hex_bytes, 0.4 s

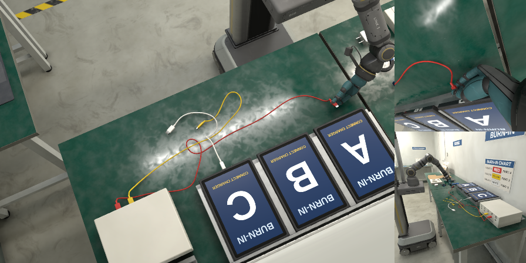R 371 1250 532, -76 14 -63, 24 97 -7, 1, tips 15 33 104, 19 47 106, 7 45 104. Base. Camera 2081, -6 94 33, 100 7 0

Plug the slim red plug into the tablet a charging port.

7FE8077FE8247FC804FFF7F380A7FF800800800800800800800800800
